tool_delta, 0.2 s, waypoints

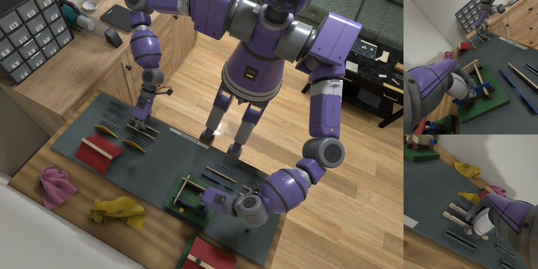R -157 933 530, -3 100 -7, -46 -7 -89, 13, tips 15 33 125, 24 61 126, 6 61 125, -10 40 66. L 122 882 191, -10 99 7, 91 12 -41, 2, tips 14 -37 125, 23 -54 126, 6 -55 125, -11 -43 55. Base. Camera 970, 9 88 46, 99 -11 0

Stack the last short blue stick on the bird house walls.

R500501507500500500491t500506500i499494500m500496500r500500500 L501501498500500500503t500501500i500498500m500498500r500500500
